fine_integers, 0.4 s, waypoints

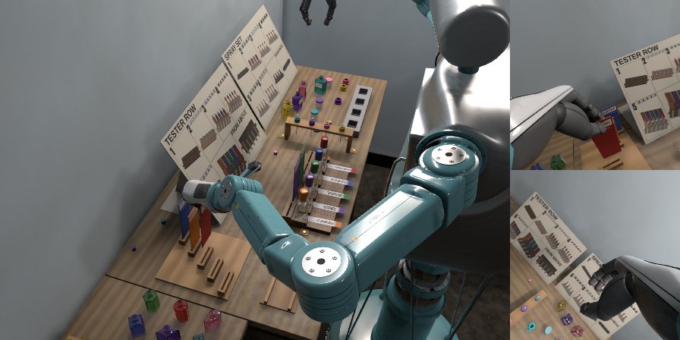R 465 -401 398, 0 0 -100, 98 18 0, 36, tips 14 22 125, 24 73 126, 6 72 126. L 546 243 210, 14 -40 -90, -99 -7 -12, 0, tips 15 -39 125, 24 -51 126, 6 -53 125. Base. Camera 148 934 1030, 27 -69 -67, -93 -36 0
46532,-40084,39776,-20135,-24114,-20,3551,1439,2178,12483,2427,7257,12562,591,7202,12569,54601,24318,21022,20845,-19919,5772,0,1545,-3896,12472,2416,-5133,12605,622,-5259,12509,0,0,0

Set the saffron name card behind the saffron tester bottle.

46533,-40076,39757,-20135,-24113,-21,3572,1452,2153,12485,2423,7215,12558,589,7208,12565,50052,8707,23100,20860,-19892,5598,0,1732,-4599,12266,2320,-4788,12522,589,-5026,12386,1,-3,0
